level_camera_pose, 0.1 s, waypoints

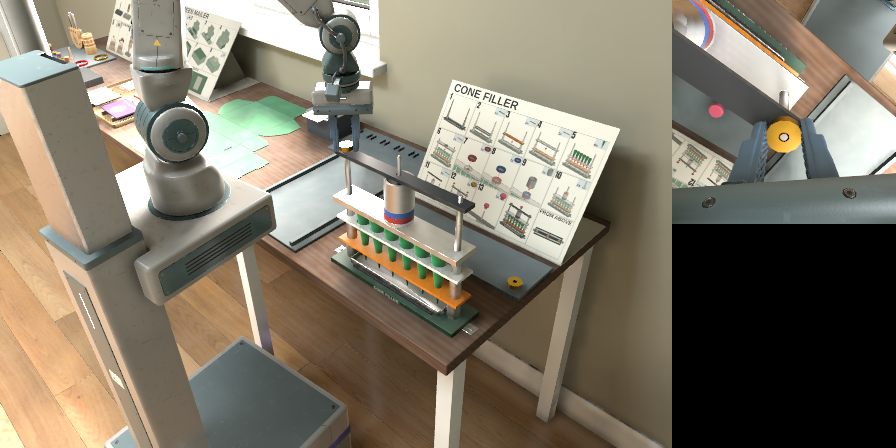R -18 545 1035, 0 100 0, -100 0 9, 27. Base. Camera 832, -4 58 81, 100 7 0
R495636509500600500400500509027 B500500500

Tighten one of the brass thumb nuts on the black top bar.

R495636509500600500401500511000
